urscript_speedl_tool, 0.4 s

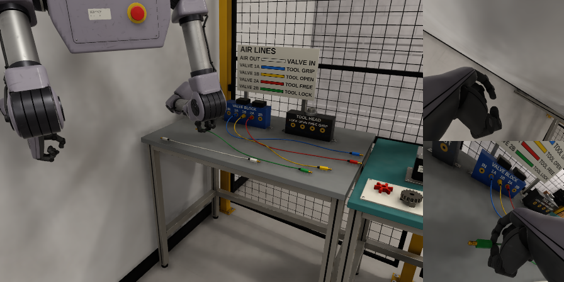R -35 513 1297, -4 100 -3, 83 5 55, 0, tips 14 38 107, 21 53 108, 5 43 66, -12 41 58, -27 38 54. L -517 439 969, 58 56 59, 59 -79 16, 5, tips 16 -32 108, 22 -61 109, 5 -44 74, -11 -40 66, -27 -37 60. Base. Camera 559, -1 39 92, 100 2 0

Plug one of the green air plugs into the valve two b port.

speedl(in_tool([-0.021, 0.132, -0.022, 0.25, 0.03, 0.67]), a=5) # right
rq_move(255) # right
set_thumb([0.000, 0.003, 0.001]) # right
set_index([0.000, -0.004, 0.001]) # right
set_middle([0.000, 0.003, -0.004]) # right
set_ring([0.000, 0.003, -0.003]) # right
set_little([0.000, 0.002, -0.002]) # right
speedl(in_tool([0.000, 0.000, 0.000, 0.00, 0.00, 0.00]), a=5) # left
rq_move(240) # left
set_thumb([0.000, 0.000, 0.000]) # left
set_index([0.000, 0.000, 0.000]) # left
set_middle([0.000, 0.000, 0.000]) # left
set_ring([0.000, 0.000, 0.000]) # left
set_little([0.000, 0.000, 0.000]) # left
set_base([0.000, 0.000, 0.000])
